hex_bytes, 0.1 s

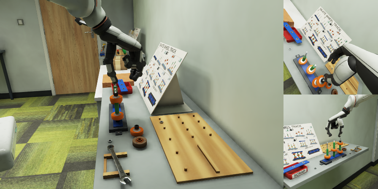R -69 202 735, 0 100 1, 84 -1 55, 56, tips 21 27 176, 33 105 178, 9 105 177, -14 57 94, -31 55 84. Base. Camera 1192, -1 35 94, 100 2 0

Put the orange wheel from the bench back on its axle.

6D27E483081180383B960800800800800800800800800800800800800800800800800800800
